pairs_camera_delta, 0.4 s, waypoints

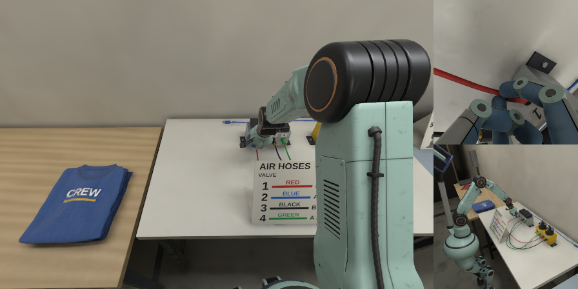R 176 2 828, 0 35 94, -1 -94 35, 15, tips 0 27 99, 9 -4 139, -10 -4 139. Base. Camera 670, 0 -67 -74

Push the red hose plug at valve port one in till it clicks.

position x=-2 y=-11 z=+7 rotation rx=+0.4 ry=+0.0 rz=-0.1 grip=-13 thumb thumb_x=+0 thumb_y=+0 thumb_z=+0 index index_x=-5 index_y=+7 index_z=+0 middle middle_x=+5 middle_y=+7 middle_z=+0 | base forward=+0 left=+0 turn_left=+0.0
